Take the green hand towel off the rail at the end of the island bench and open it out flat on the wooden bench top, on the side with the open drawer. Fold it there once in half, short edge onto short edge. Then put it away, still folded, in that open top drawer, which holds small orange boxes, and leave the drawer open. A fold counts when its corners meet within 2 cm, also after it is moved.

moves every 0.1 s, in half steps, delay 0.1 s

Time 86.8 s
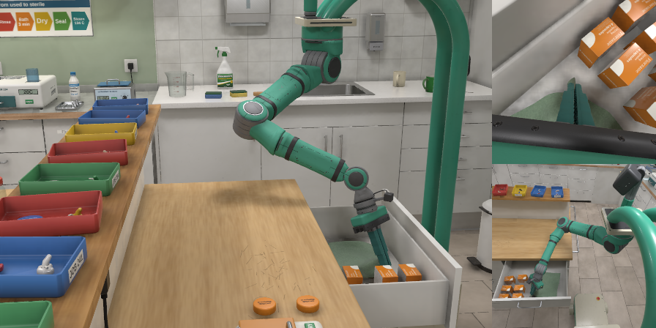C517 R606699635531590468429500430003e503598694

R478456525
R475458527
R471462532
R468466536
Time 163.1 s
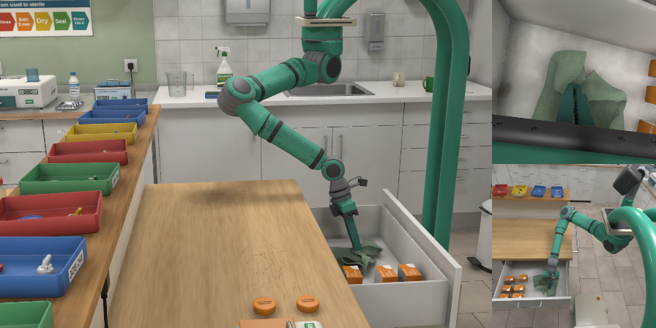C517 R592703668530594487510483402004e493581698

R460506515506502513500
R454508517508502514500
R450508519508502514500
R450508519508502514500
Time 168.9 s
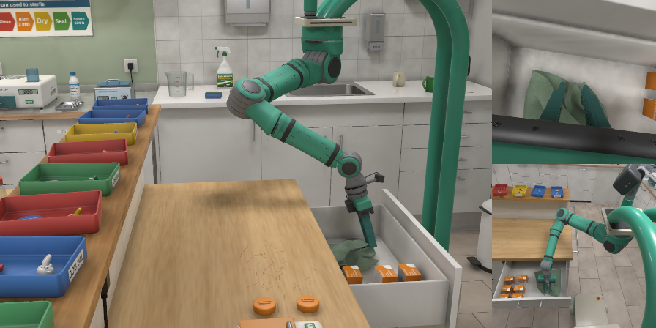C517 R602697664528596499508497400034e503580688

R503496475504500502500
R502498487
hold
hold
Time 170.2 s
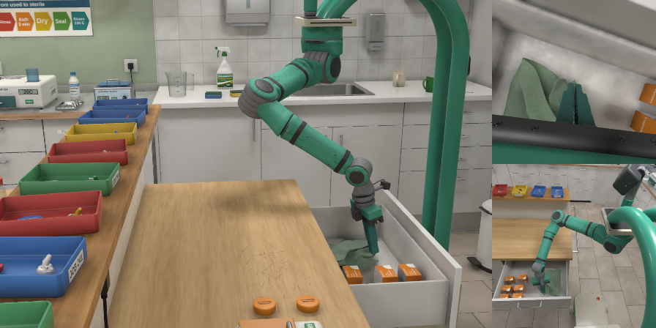C517 R603702658522597508532500405004e512581682

R498522497499486503500
R499520498498492501500
R500518500500496500500
R500514500
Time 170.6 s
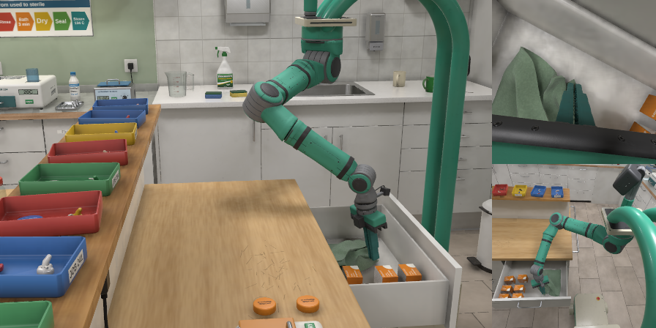C517 R603707657520597509541500409004e514584682

R500508500
R500504500500500500497
hold
R500500500500500500505
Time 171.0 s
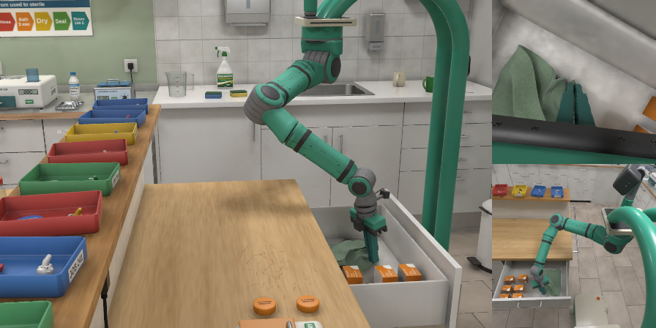C517 R603708657520597510542501409000e515585682

hold
hold
R500502500498500501497
hold
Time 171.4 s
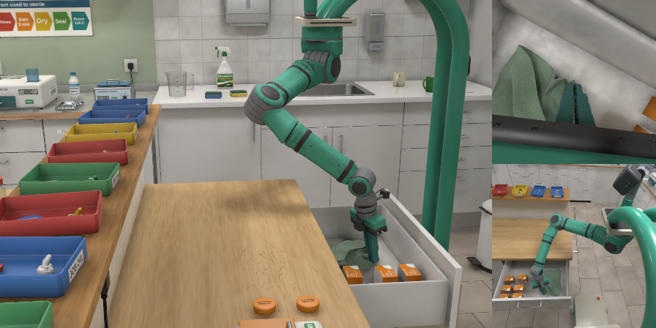C517 R603708657520597510541501409002e515584681

R500500500500500500506
hold
hold
hold
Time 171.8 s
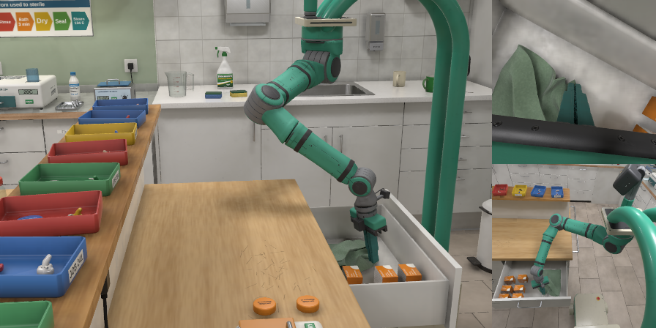C517 R603708657520597510542500409002e515584681

R500502500
R500504500
hold
R500502500500502500500
R502502492500508500500
R504502483500514500500
R508502474500522500500
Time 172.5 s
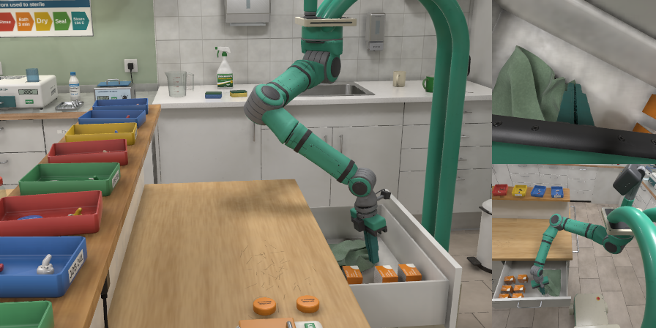C517 R603708655520597509537501407002e515585681

R508504467500528500500
R509504461499532498500
R509502461497532499500
R510502463498532501500
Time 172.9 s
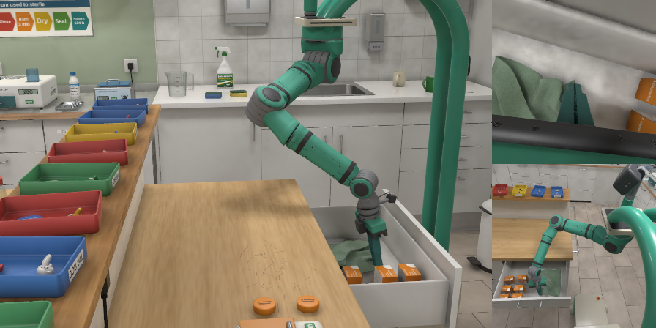C517 R605708648522597504516501401002e516586681

R510504463500530500500
R507504463499530498500
R504502465497530499500
R505502466498528501500
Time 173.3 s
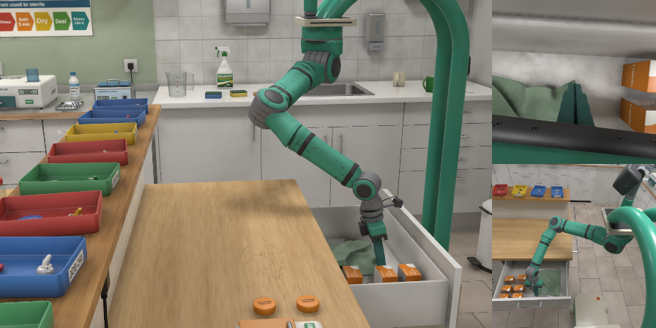C517 R607708641522597499494501400002e518588680

R505504466500528500500
R504504472500522500500
R504502479497516499500
R502504487497510499500
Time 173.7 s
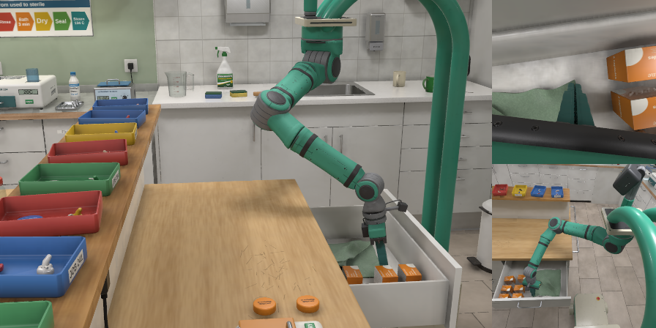C517 R608708635522598496478500402002e520589679

hold
R501502497500500500500
hold
R500504500
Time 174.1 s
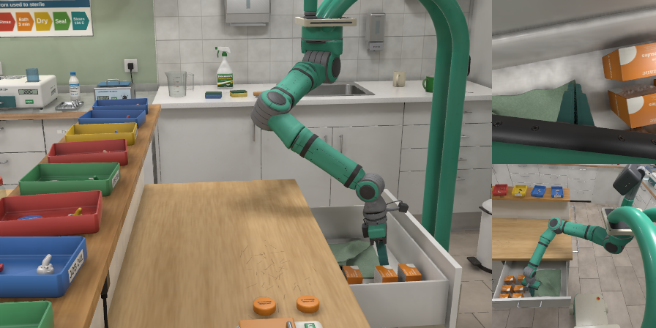C517 R608708635522598495477500403002e520589679

hold
R500504500500502500500
R502504492500508500500e507498496
R503504486500514500500
R502504487
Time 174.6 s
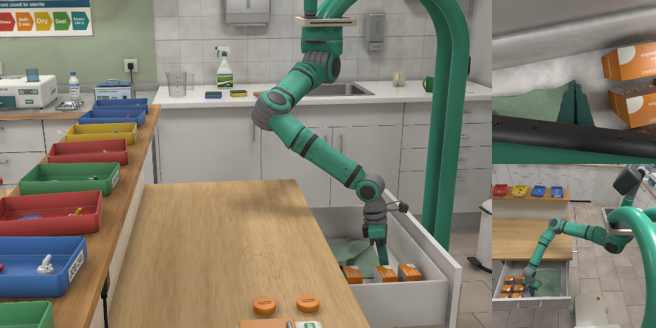C517 R608708634521598495473501404002e521589679

R501502494
R501496497
R500486500498500501506
R497472502
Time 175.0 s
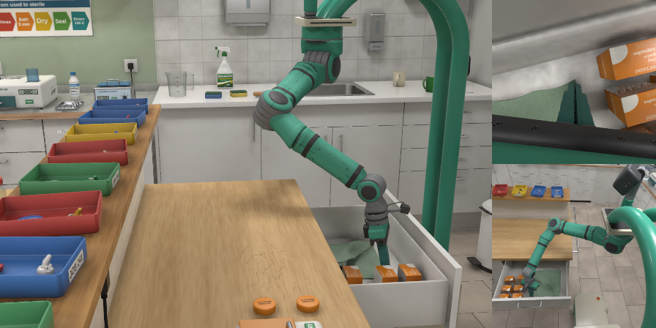C517 R608708632521598494470501405005e521588678

R489462505500496500521
R471458513502490503500
R457458522501484506522
R448456527502480508500
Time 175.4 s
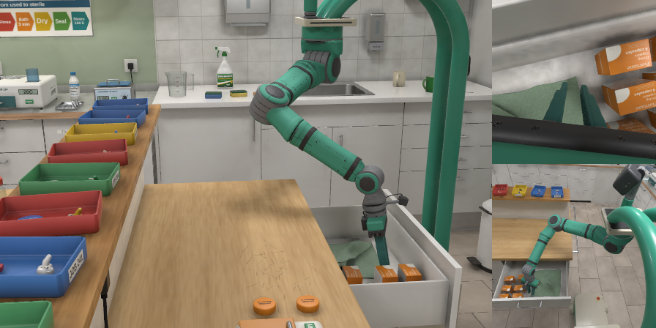C517 R604700635519598495475500403041e516580680

R442460528504478510511
R441470529502478511500
R438482529503480512510
R437488527503480512500
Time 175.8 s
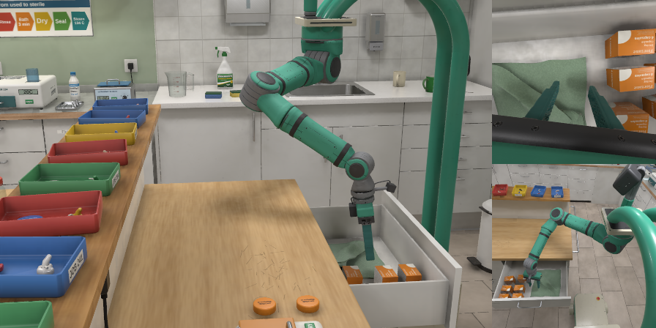C517 R592692640513599498490499400070e509572683

R439492526501482513506
R448494523500486512500
R464494515501488509500
R481496507
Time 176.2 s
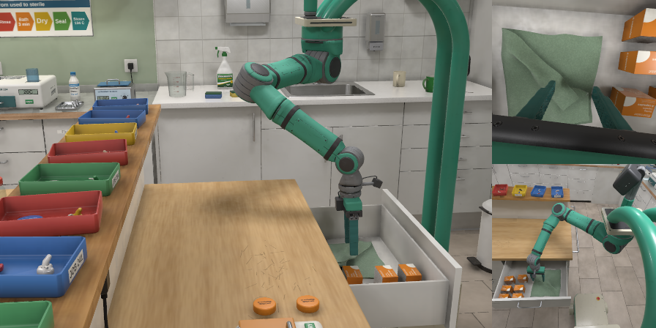C517 R580691645505600500502499400076e506567686

hold
R498500501
hold
R498502501500500500494
R498506504500504500500
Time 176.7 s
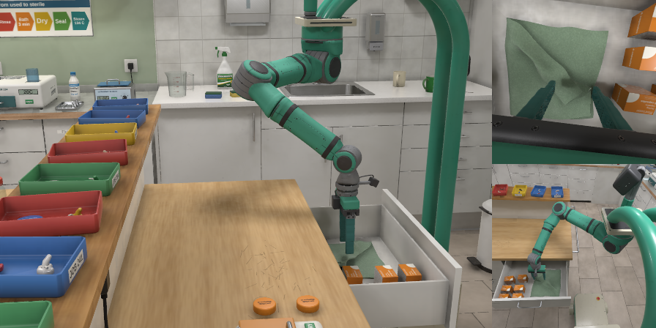C517 R578690646503600500504500400076e506566686

R494512506502508499488
R490520511501514497500e493508507
R487524513501518497488e487512510
R486526516501518497500
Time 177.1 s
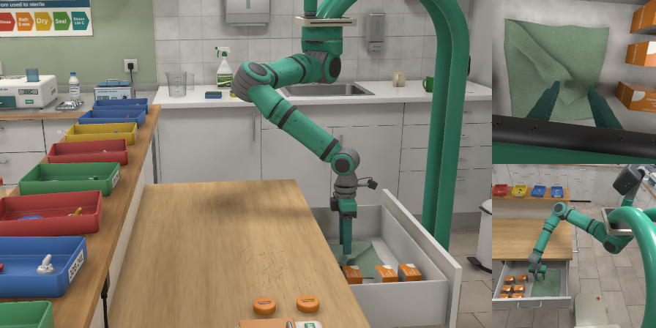C517 R577694647505600500497500400046e504568687

R485528514499518498494
R488522512499514498500
R494516509499510498500
R496508505499506498500
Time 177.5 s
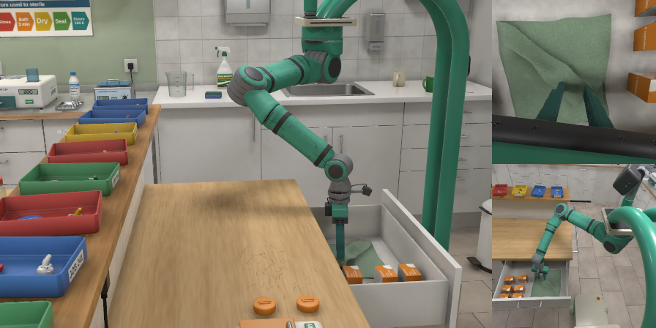C517 R574699650506600499485500401040e501572690

hold
hold
hold
R500506500
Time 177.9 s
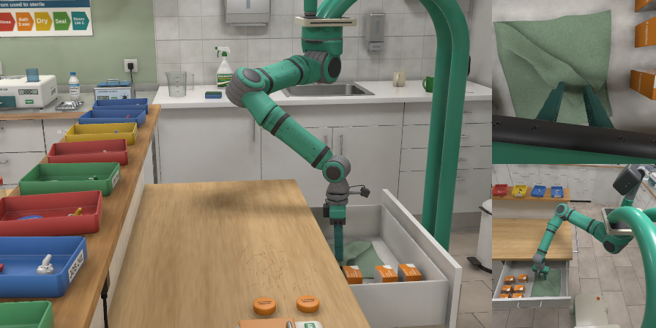C517 R574700650507600499483500401040e500572690

R500514500500500500503
R500524500
R500528500
R500524500500500500497
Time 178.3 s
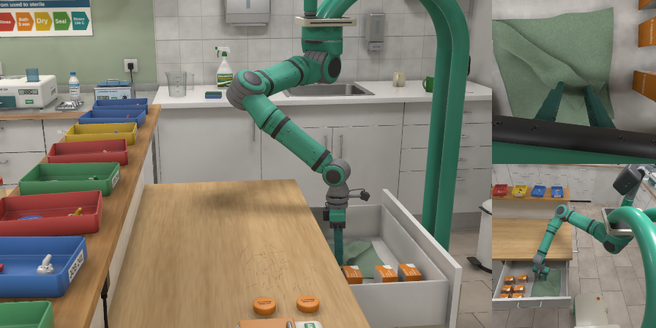C517 R574704650506600499483500401043e501576690

R500518500
R498514501
R498512501
R498510501
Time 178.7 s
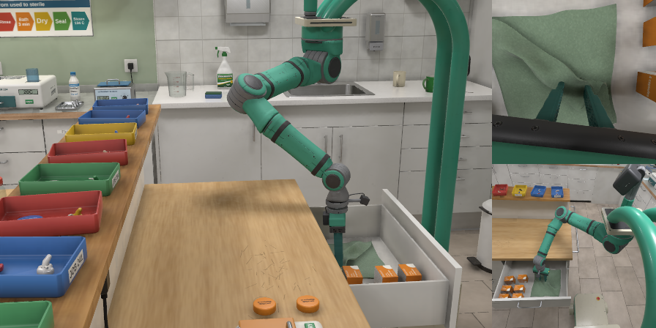C517 R574706650507600499483500401041e501577690

hold
hold
R498506501
R498502501
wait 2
R500504500500500500490
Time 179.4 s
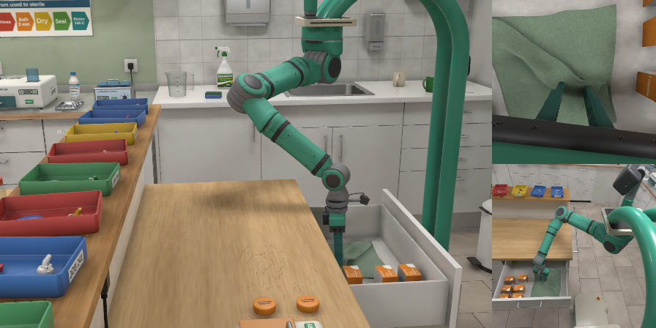C517 R574706650507600499483500401041e501577690

hold
hold
hold
R498504501500500500490
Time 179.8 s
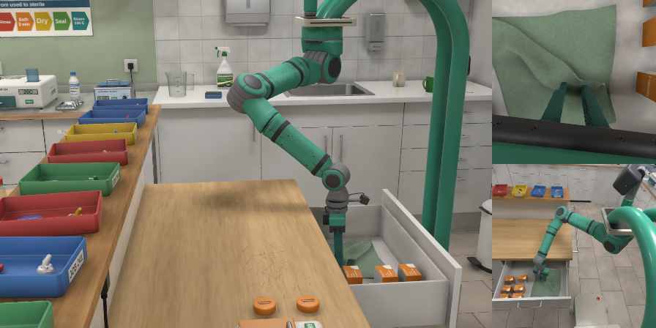C517 R574706650507600499484500401031e501577690

hold
hold
hold
R499504498500500500490
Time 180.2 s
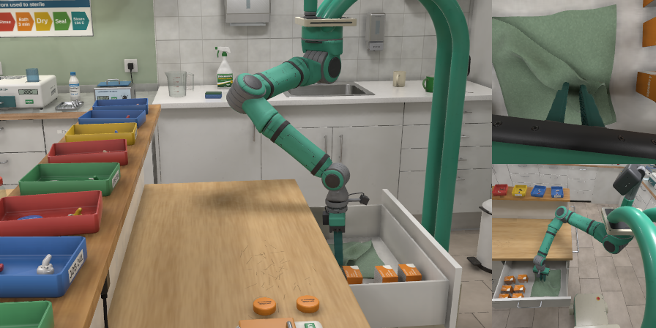C517 R574706651507600499484500401022e501577690

hold
R500504500500500500497
hold
R498504501501500502495
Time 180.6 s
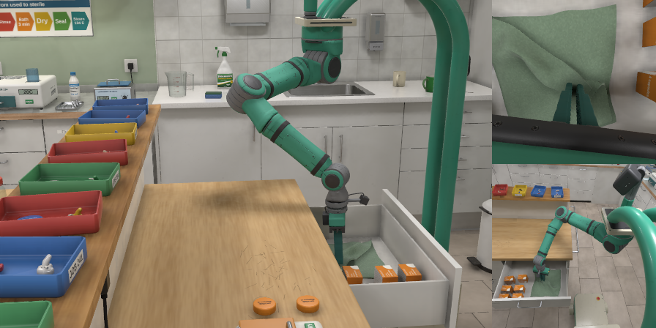C517 R574706650507600499484500401010e501577690

R498504501501500502495
hold
hold
hold
hold
hold
hold
hold
hold
hold
hold
hold
hold
hold
hold
hold
R500504500
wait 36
R500494500500498500500
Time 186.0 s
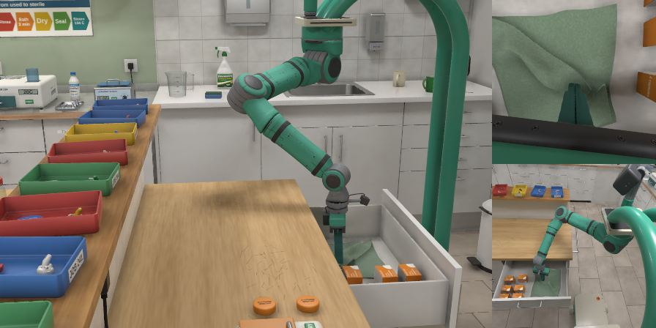C517 R574706650507600499484500401000e502577690

R500486500499494498507
R502478499499484498500
R506474499499474498511
R513478494500460500500
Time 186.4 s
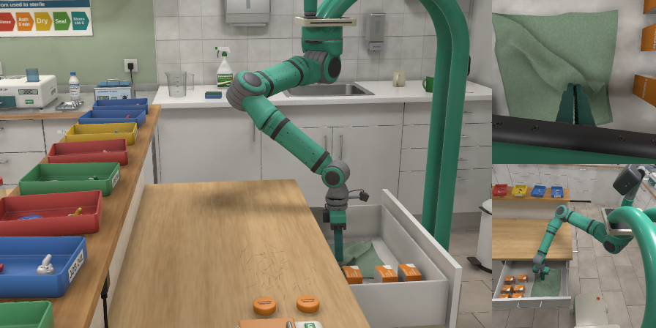C517 R574702650508600499495500400015e501574690

R515488493500448500513
R516494492502442499500
R516496492501440497512
R518496491499440498500
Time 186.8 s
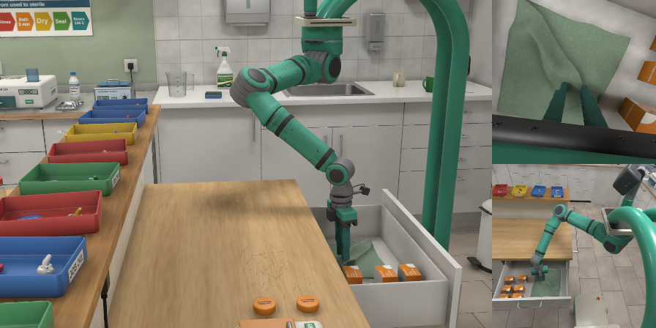C517 R578700649508600503535500406040e505572686

R516496492500442500506
R513496494500452500500
R509498495500466500500
R503498498500482500500
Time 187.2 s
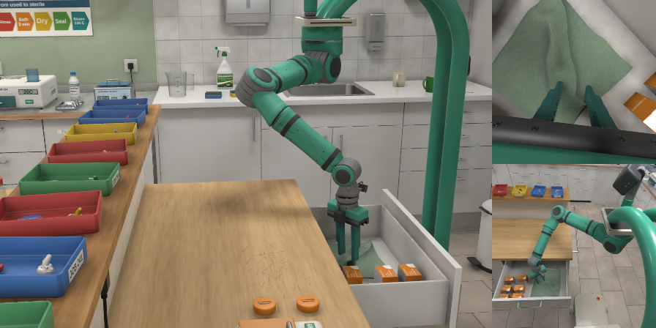C517 R581700647507600505565500424046e509572684

hold
hold
hold
R501506502502500499500
R502514503503500501500
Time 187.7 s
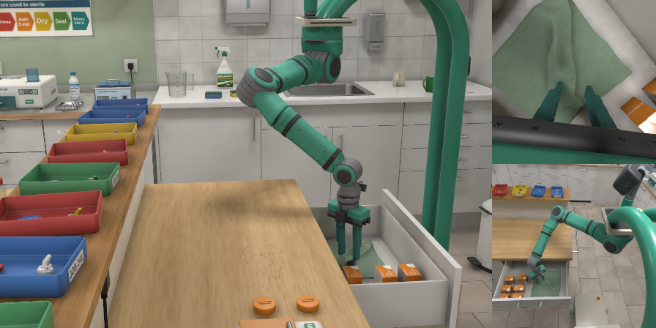C517 R581700647507600506567500426046e509572684

R503522505504500502500
R504526507505500504500
R501524506
R499518503
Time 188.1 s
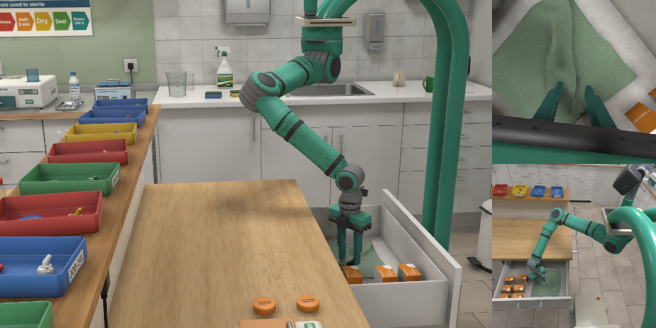C517 R582705649505600509567503426046e512576682

R500514500
R501510502
hold
R500504500
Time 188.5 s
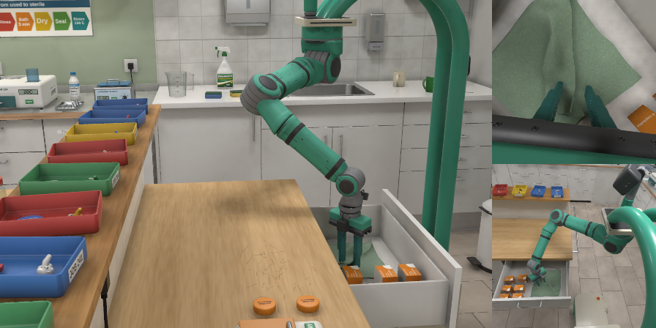C517 R582706649505600509567503426046e512577682

hold
hold
hold
R498504504500500500491
R496504505500500500482
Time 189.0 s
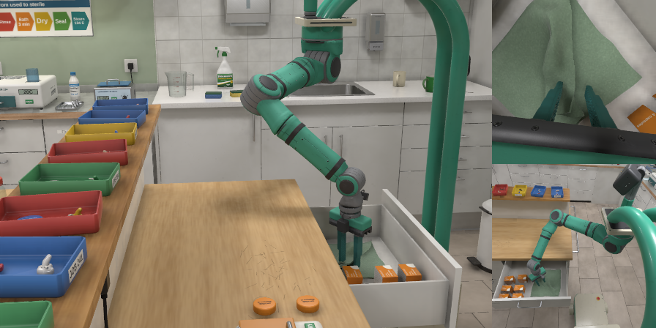C517 R582707649504600509567504426039e512577682

R494502506
R494502506499498498490
R495504508
R495504508500500500491
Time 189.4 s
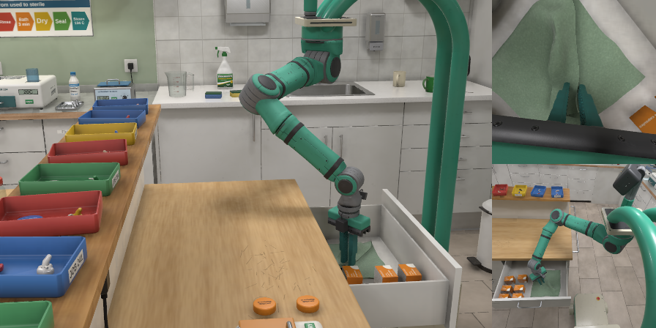C517 R581707650505600509568503426019e511577682

R493504507
R493504507500500500494
R494504506500500500495
R494504506
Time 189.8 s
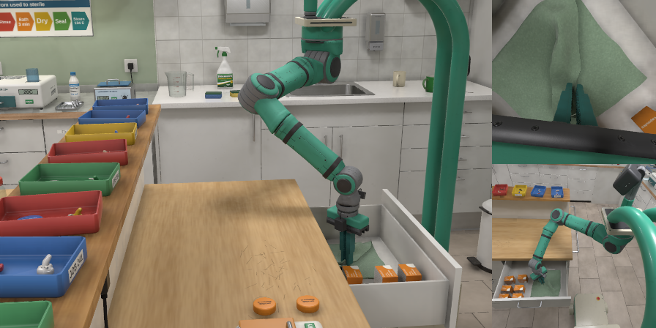C517 R580706651505600509568503426008e510576683

hold
hold
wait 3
R497502502
R498496501499500498500
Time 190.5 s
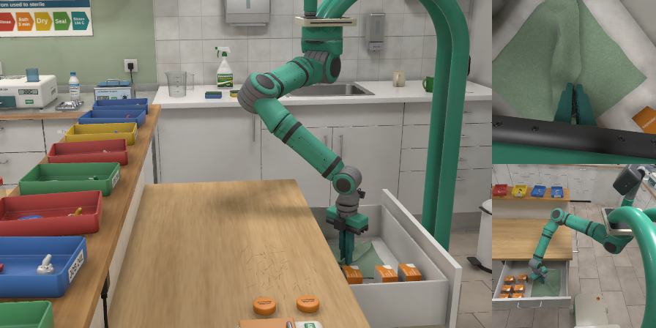C517 R580706651505600509568503426008e510576683

R499488498
R502484496499498498500e497482499
R504480495498498497500
R504478495
